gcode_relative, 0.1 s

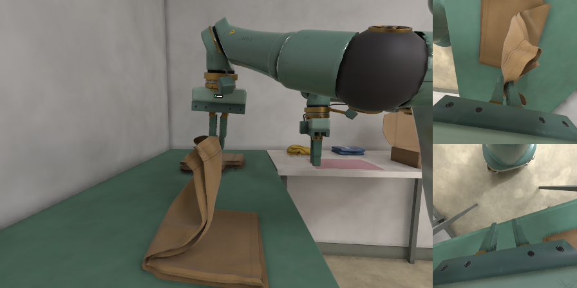R 416 -118 124, 0 0 -100, -1 100 0, 30. L 655 90 194, 10 -16 -98, 99 12 8, 8. Base. Camera 530 610 259, 24 -96 -12, -97 -24 -1

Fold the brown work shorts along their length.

T2 G91 G1 X0.8 Y-9.2 Z-0.1 A0.0 B0.2 C-0.8 S5.5
M100 (base) 0.0 0.0 0.8
